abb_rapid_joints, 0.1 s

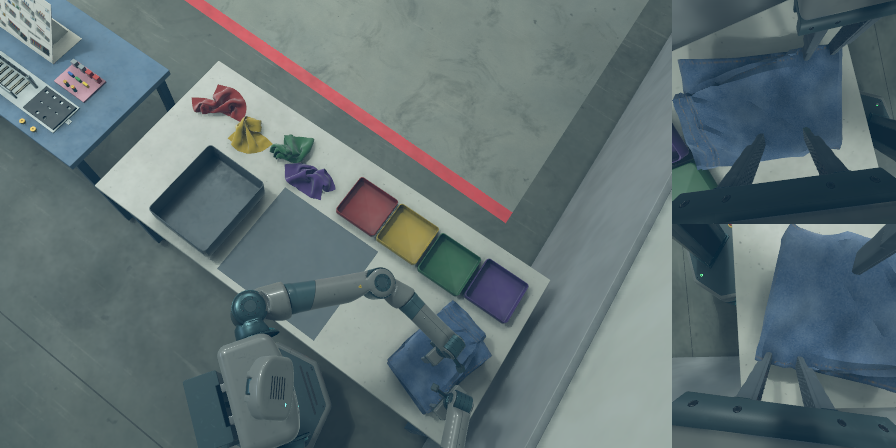R joints 71 35 -96 82 80 -70 -67, 640 -226 896, -5 6 -100, 90 43 -2, 44. L joints 80 0 -103 59 88 -76 -8, 674 -51 958, -3 3 -100, -93 -37 2, 70. Torso joints 883. Base. Camera 161 -93 2976, 16 31 -94, 94 -33 5
T_ROB_R: MoveAbsJ [70.7,35.2,-95.8,81.6,80.4,-70.3,-67.3], vmax, fine, tool0;
T_ROB_R: g_MoveTo 44.2;
T_ROB_L: MoveAbsJ [79.7,0.2,-102.8,59.4,88.3,-75.9,-7.5], vmax, fine, tool0;
T_ROB_L: g_MoveTo 69.6;
Set_torso [883.3];
Set_base [0.0,0.0,0.0];

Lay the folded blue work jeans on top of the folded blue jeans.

T_ROB_R: MoveAbsJ [73.4,36.1,-95.1,84.7,81.8,-73.2,-65.7], vmax, fine, tool0;
T_ROB_L: MoveAbsJ [79.7,0.2,-102.8,59.5,88.2,-75.8,-7.4], vmax, fine, tool0;
Set_torso [884.6];
Set_base [-0.2,-0.1,0.0];
